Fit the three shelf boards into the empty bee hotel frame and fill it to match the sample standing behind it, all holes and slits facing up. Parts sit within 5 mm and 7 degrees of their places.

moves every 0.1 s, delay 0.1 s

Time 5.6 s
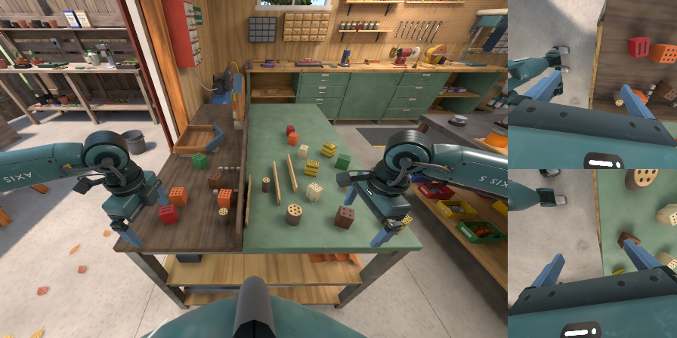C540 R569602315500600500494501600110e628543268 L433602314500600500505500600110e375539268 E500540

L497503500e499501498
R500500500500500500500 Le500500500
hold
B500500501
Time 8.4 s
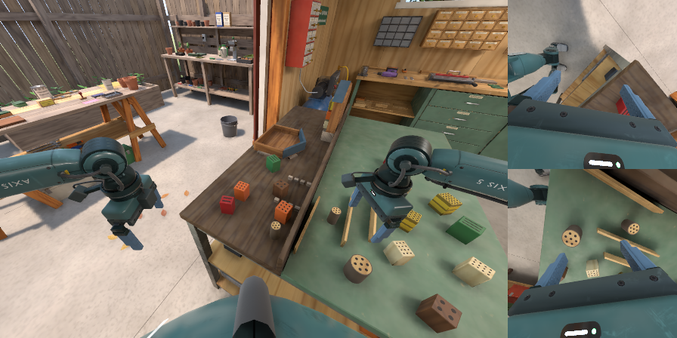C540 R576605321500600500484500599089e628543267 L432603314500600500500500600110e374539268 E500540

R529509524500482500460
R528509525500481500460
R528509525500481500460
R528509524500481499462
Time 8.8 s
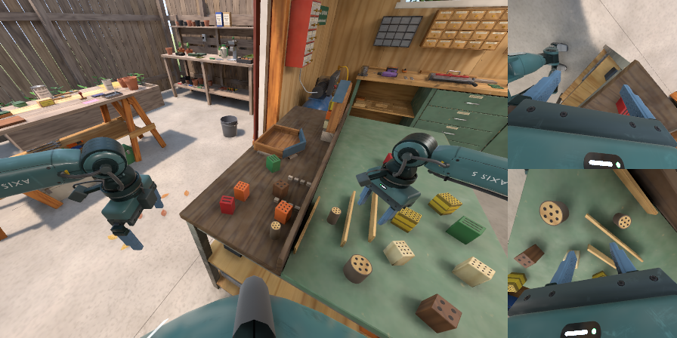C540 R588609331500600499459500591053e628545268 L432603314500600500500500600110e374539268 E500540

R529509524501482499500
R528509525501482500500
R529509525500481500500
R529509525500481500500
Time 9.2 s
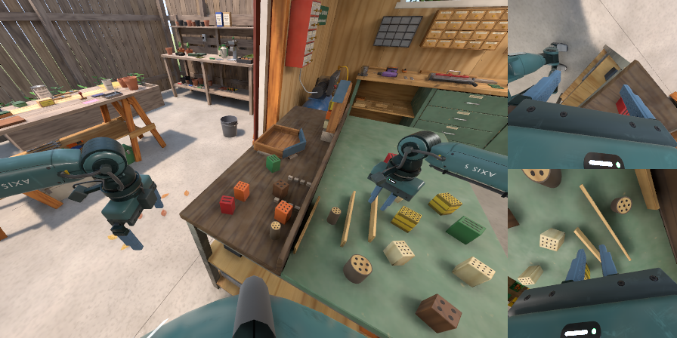C540 R600613342500600500436500577024e625546272 L432603314500600500500500600110e374539268 E500540

R528509524501482500500
R527509523501482500500
R522508519500482499500
R516510515500484499500
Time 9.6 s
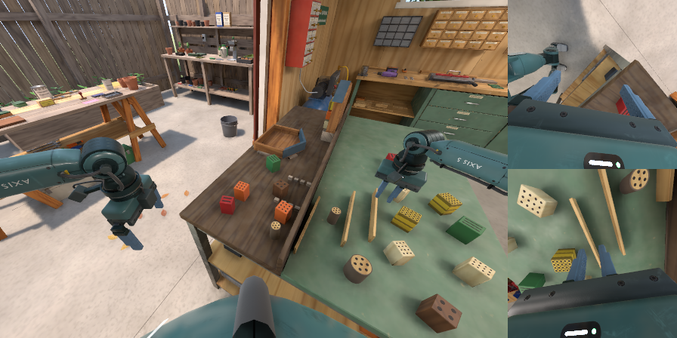C540 R611617351500600500418500558024e621548278 L432603314500600500500500600110e374539268 E500540

R512517512501490500500
R510525509501496500500
R507529506
R502527502
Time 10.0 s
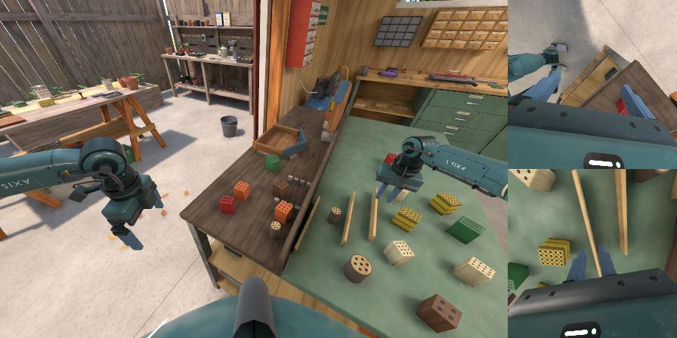C540 R616626355500600500413500550024e617552282 L432603314500600500500500600110e374539268 E500540

R500517500
hold
hold
hold
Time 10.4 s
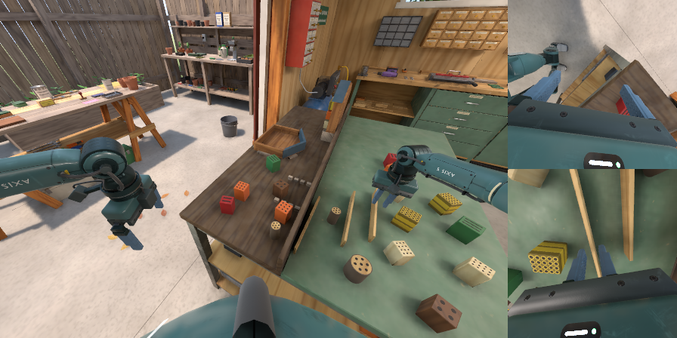C540 R616631355500600500413500550024e617554283 L432603314500600500500500600110e374539268 E500540

R501507499500501500500
R501515498500502500500
R501524499
R500528500
R500524500
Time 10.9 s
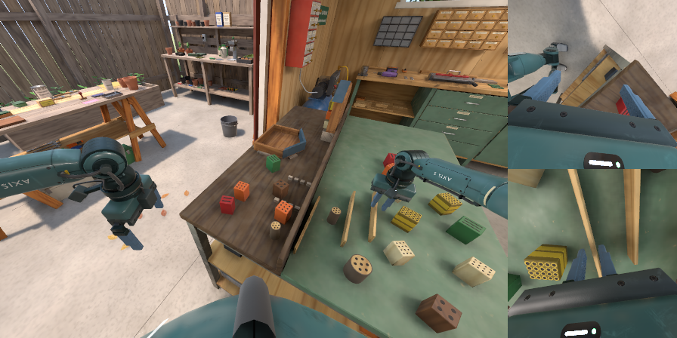C540 R616638354500600500414500551024e615558284 L432603314500600500500500600110e374539268 E500540

R500516500
R500507500
hold
R500500500
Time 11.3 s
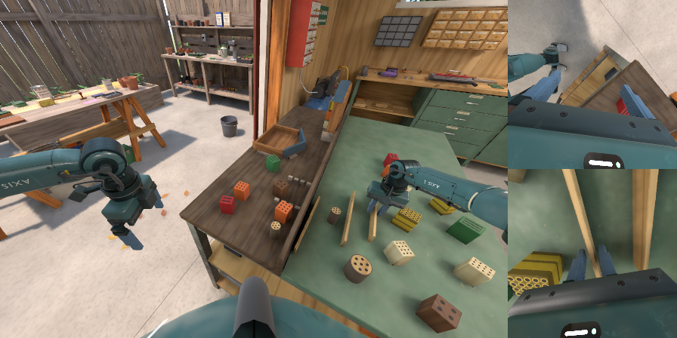C540 R616644354500600500414500551024e613560285 L432603314500600500500500600110e374539268 E500540

R500500500500500500476
hold
hold
hold
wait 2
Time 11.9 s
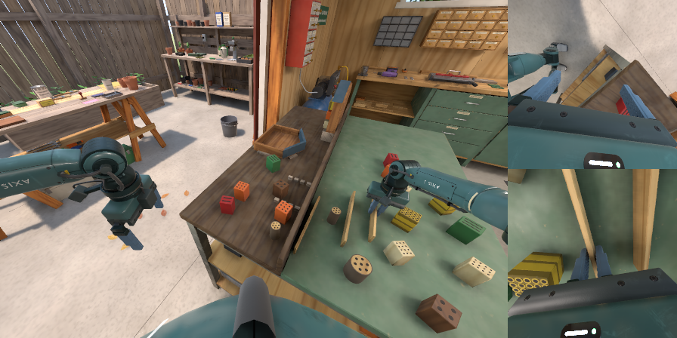C540 R616644354500600500414500551008e613560285 L432603314500600500500500600110e374539268 E500540

hold
hold
R500499500
R500492500e503492500
R500482500
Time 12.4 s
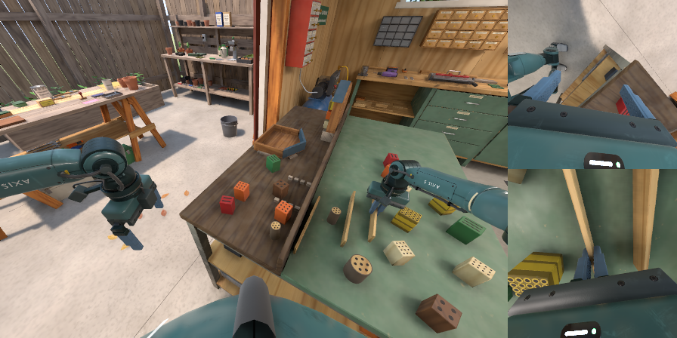C540 R616643354500600500414500551007e614559284 L432603314500600500500500600110e374539268 E500540

R500470500
R500461500
R500455500
R497455497499500500500
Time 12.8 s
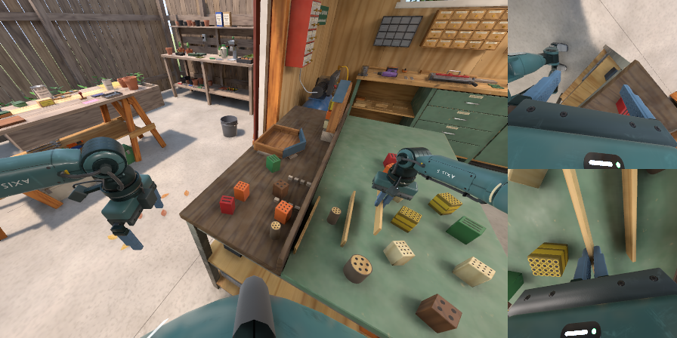C540 R616628354500600501414500551007e618552282 L432603314500600500500500600110e374539268 E500540

R488459489499501500500
R477465481500502500500
R467476472500503500500
R461485467499504500500
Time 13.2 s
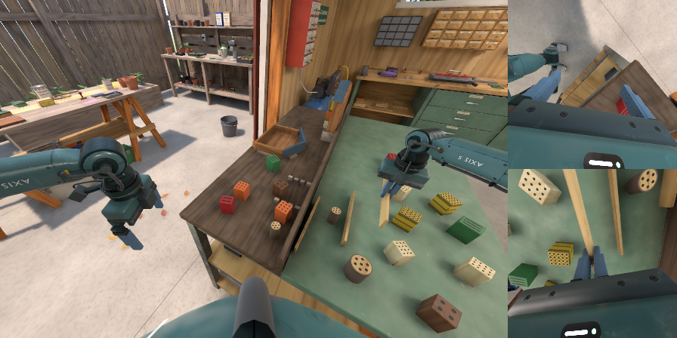C540 R607613347500600501415500553007e624546275 L432603314500600500500500600110e374539268 E500540

R458489465499504500500
R457490465500504501500
R457490464500505501500
R457490464499505501500
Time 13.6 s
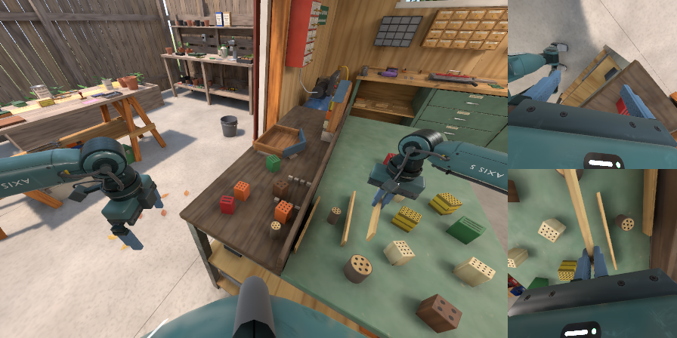C540 R590608332501600501419500559007e628544268 L432603314500600500500500600110e374539268 E500540

R457490465499504501500
R457490465499504500500e500496501
R464492471500503500500e498496504
R472494478499503501500e498496505
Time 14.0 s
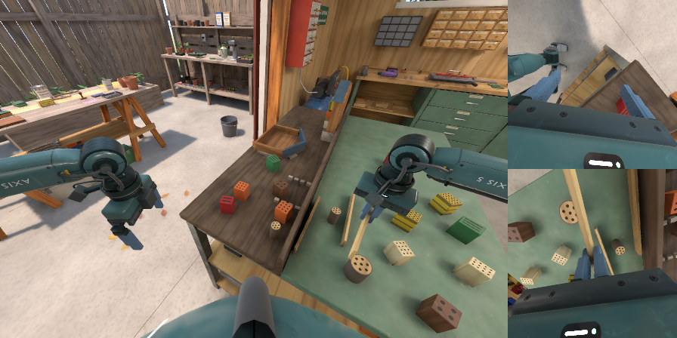C540 R573604318501600501422500563007e628543267 L432603314500600500500500600110e374539268 E500540

R484497487499502501500e499498503
Re499499502
hold
hold
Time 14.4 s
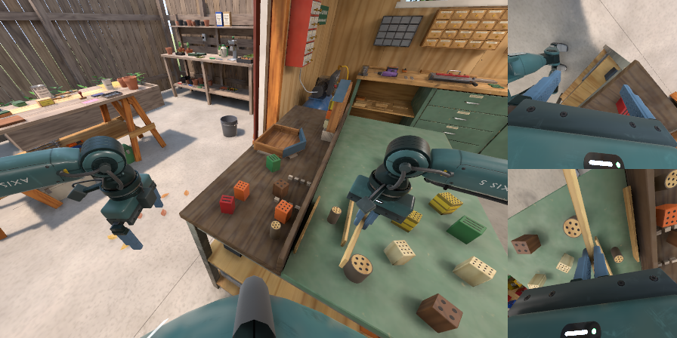C540 R569602315500600500423500564007e628541268 L432602314500600500500500600110e374539268 E500540

hold
B501503506
B502507516
B503512528
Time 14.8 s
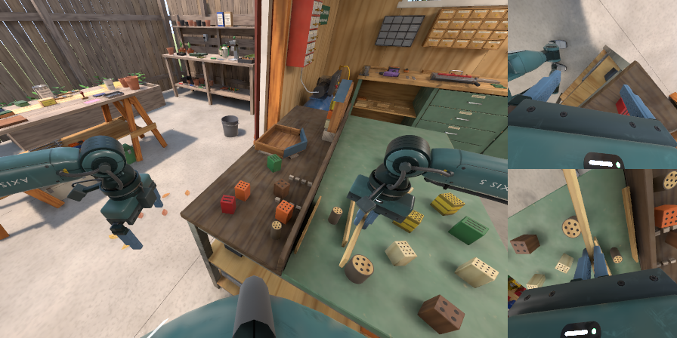C540 R569602315500600500423500564007e627542268 L432602314500600500500500600110e374539268 E500540

B504516540
B505521551
B505525560
B506528567
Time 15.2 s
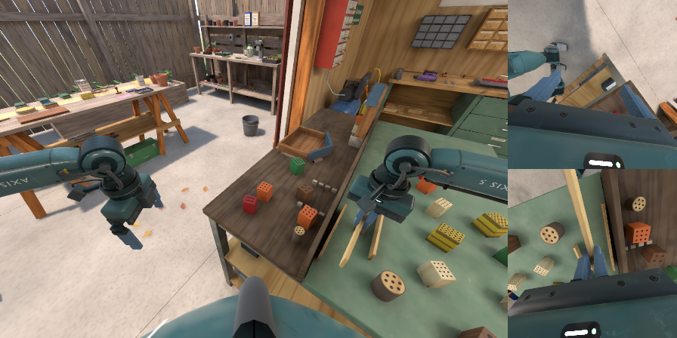C540 R569602315500600500423500564007e627542268 L432602314500600500500500600110e374539268 E500540

B506530574
B507532579
B507534581
B507534580
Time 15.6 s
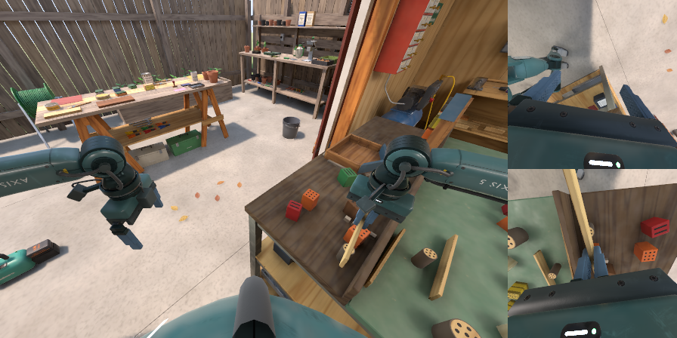C540 R569602315500600500423500564007e628542268 L432602314500600500500500600110e374539267 E500540

B506533580
B506531577
B506530572
B506527565
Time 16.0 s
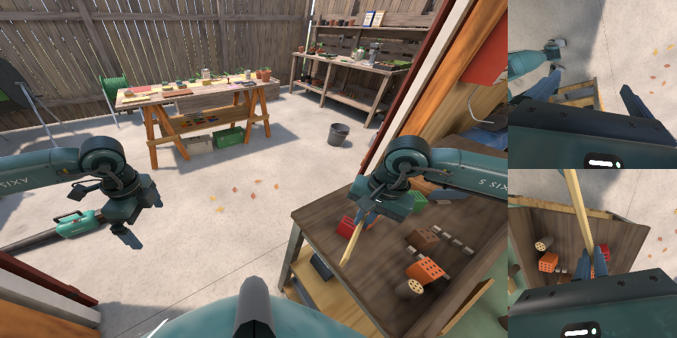C540 R569602315500600500423500564007e628542268 L432602314500600500500500600110e374539268 E500540

B505524558
B505520549
B504515538
B503510526
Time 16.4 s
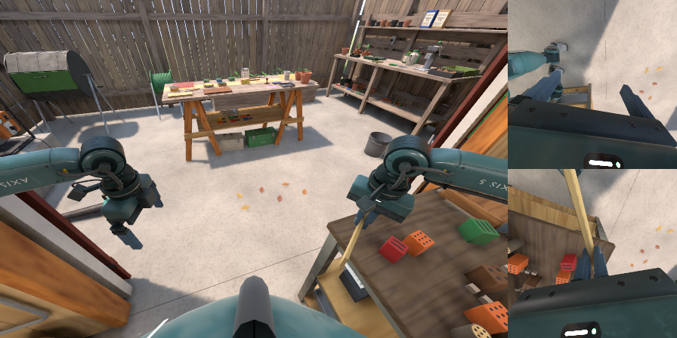C540 R570602315500600500423500564007e628542268 L432602314501600500500500600110e375539268 E500540

B501505514
B503502506
B512502507
B525504513
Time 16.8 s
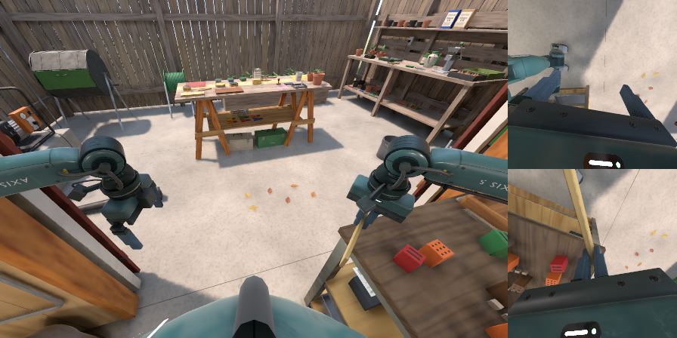C540 R569602315500600500423500564007e627542269 L432602314500600500500500600110e374539269 E500540

B537506521
B548507527
B557509532
B563510536
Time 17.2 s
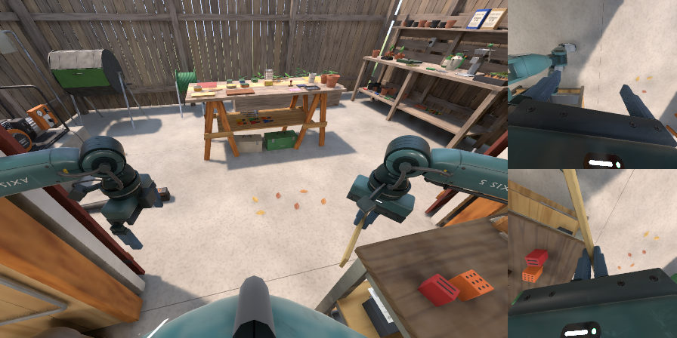C540 R569602315500600500423500564007e628542269 L432602314500600500500500600110e374539268 E500540

B564511537
B565511538
B561510535
B555509532
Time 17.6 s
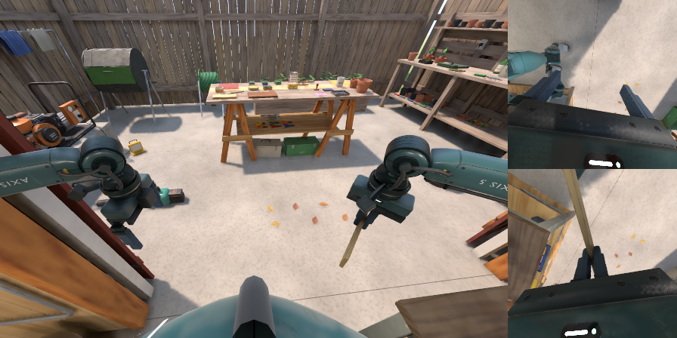C540 R569602315500600500423500564007e628541268 L432602314500600500500500600110e374539267 E500540

B546508527
B537506521
B525503514
B512501507
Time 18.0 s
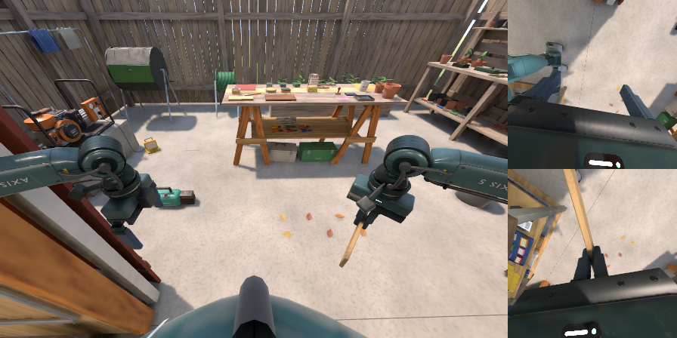C540 R570602315500600499423501564007e628541267 L432603314500600499500501600110e375539267 E500540

B504500499
B505500492
B512501486
B519501480
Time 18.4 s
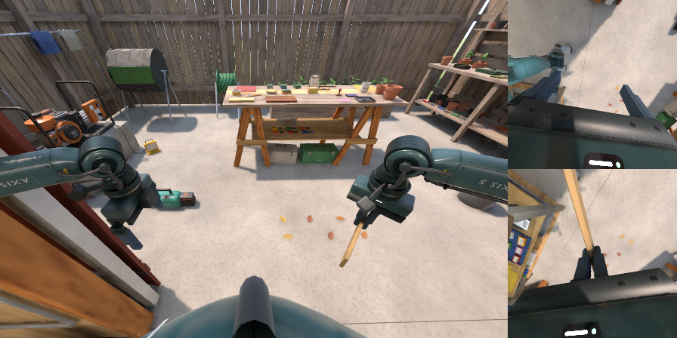C540 R569602315500600500423500564007e628542269 L432602314500600500500500600110e374539268 E500540

B526501473
B531501467
B536502461
B540501456
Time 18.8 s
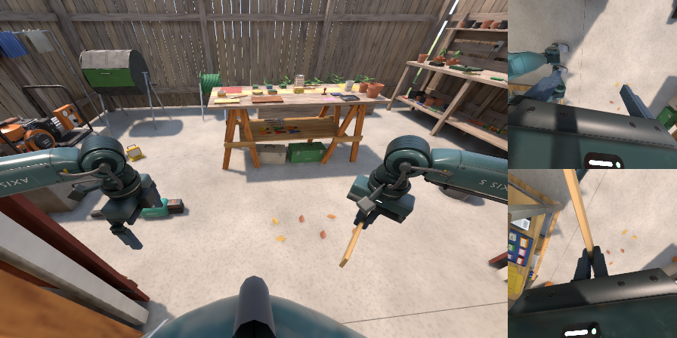C540 R569602315500600500423500564007e628542268 L432602314500600500500500600110e374539268 E500540

B545501450
B551501444
B555501440
B558500436
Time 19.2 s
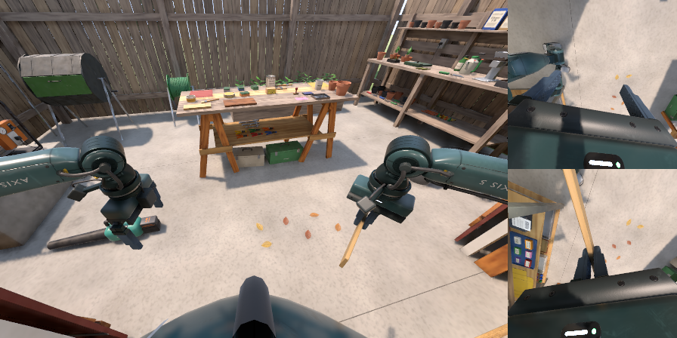C540 R569602315500600500423500564007e628542268 L432602314500600500500500600110e374539268 E500540

B562500432
B566500427
B569500424
B571500421
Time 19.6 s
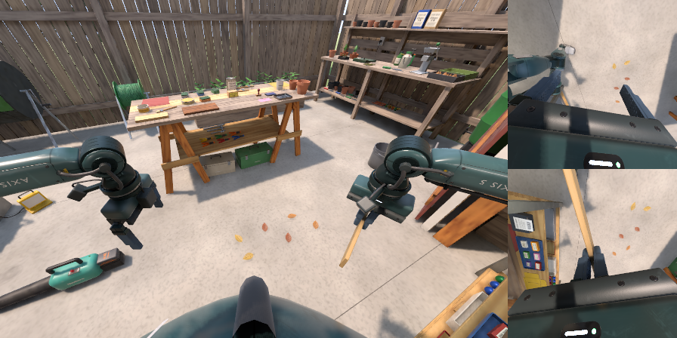C540 R570602315500600500423500564007e628542268 L432602314500600500500500600110e375539268 E500540

B573499420
B574499419
B576499416
B576499416
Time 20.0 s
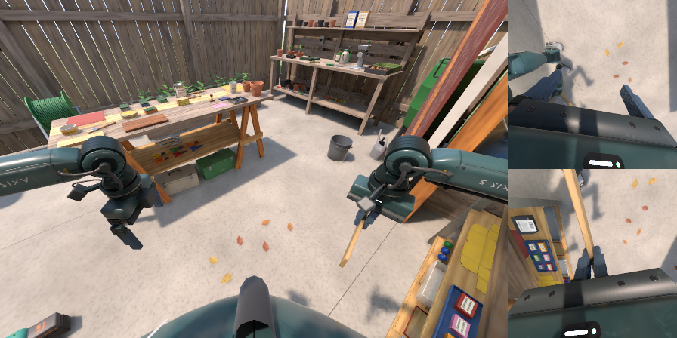C540 R569602315500600500423500564007e628542268 L432602314500600499500501600110e374539268 E500540

B577499415
B576499415
B576499416
B576500417
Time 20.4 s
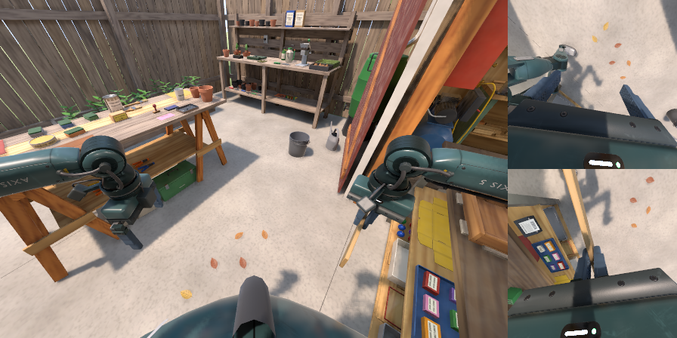C540 R570602315500600500423500564007e628542268 L432602314500600500500500600110e375539268 E500540

B573500420
B571500421
B569499423
B565500428
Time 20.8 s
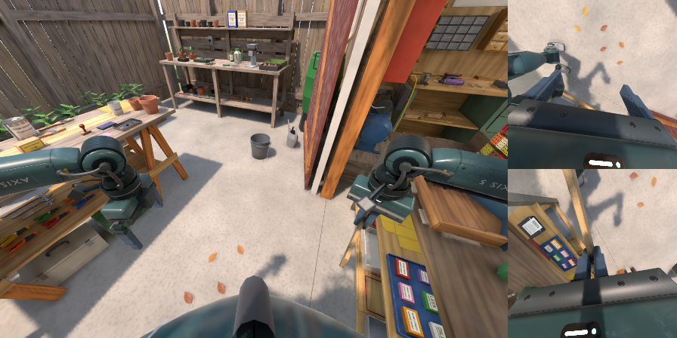C540 R569602315500600500423500564007e628541268 L432602314500600499500501600110e374539267 E500540

B563500430
B560501433
B556501439
B552501444
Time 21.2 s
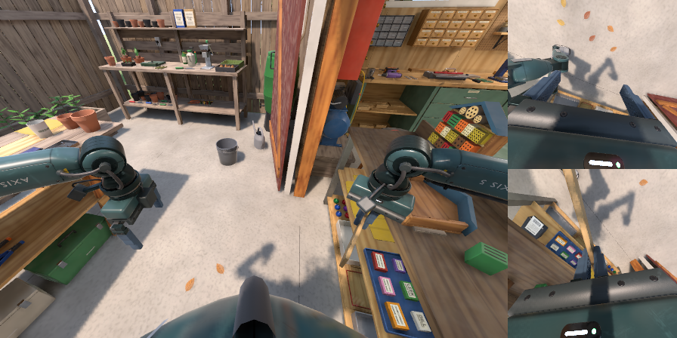C540 R569602315500600500423500564007e628541268 L432602314500600499500501600110e374539268 E500540

B547500449
B541501454
B536501459
B531501465
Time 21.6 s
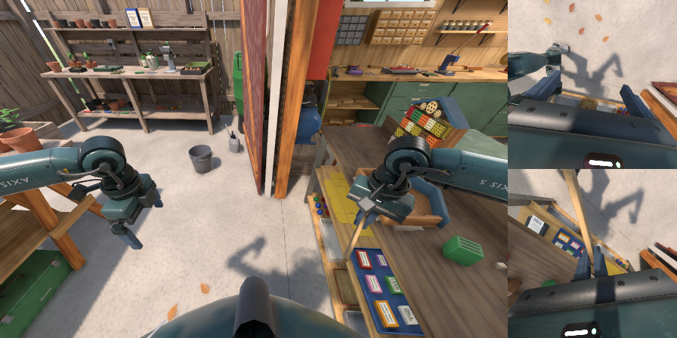C540 R569602315500600500423500564007e628541268 L432602314500600499500501600110e374539268 E500540

B526501471
B520501478
B515501484
B509501491
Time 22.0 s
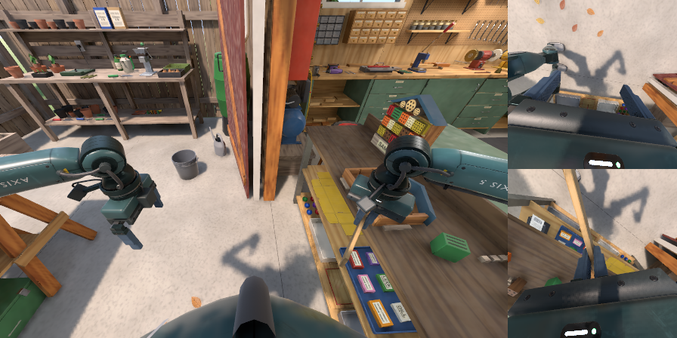C540 R569602315500600500423500564007e628542268 L432602314500600499500501600110e374539268 E500540

hold
hold
hold
hold
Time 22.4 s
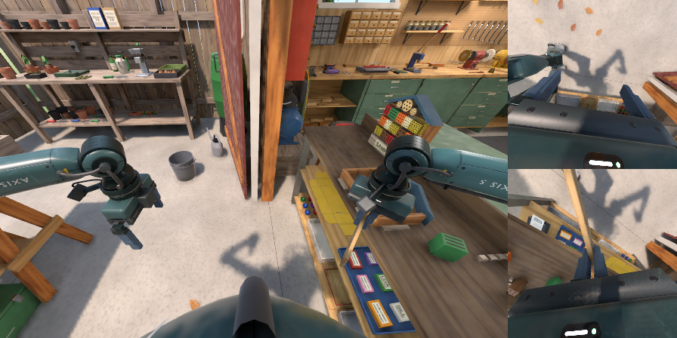C540 R569602315500600500423500564007e628542268 L432602314500600500500500600110e374539268 E500540

hold
B501500499
B507500492
B517501480
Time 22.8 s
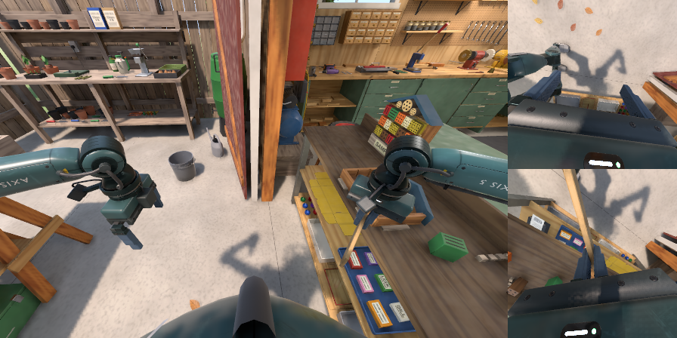C540 R569602315500600500423500564007e628542269 L432602314500600500500500600110e374539268 E500540

B528501467
B539501456
B548500446
B556499436
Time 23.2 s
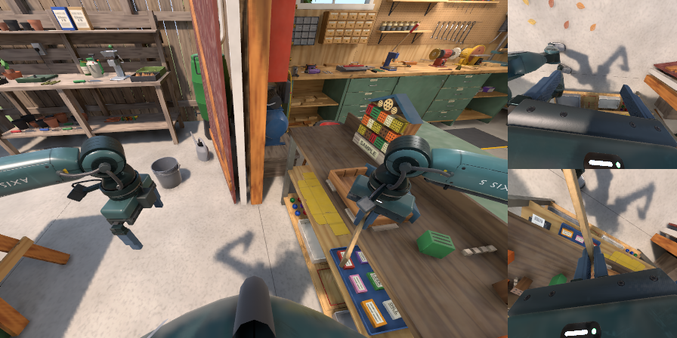C540 R569602315500600500423500564007e628542268 L432602314500600500500500600110e374539268 E500540

B562499428
B566499424
B569499421
B569498421
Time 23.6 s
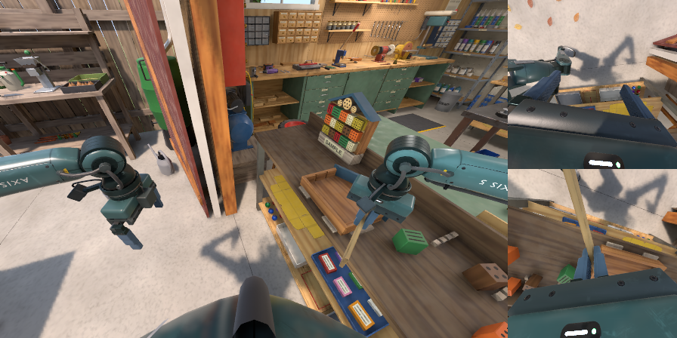C540 R570602315500600500423500564007e628542268 L432602314500600500500500600110e375539268 E500540

B568498422
B565498425
B560499430
B554500436
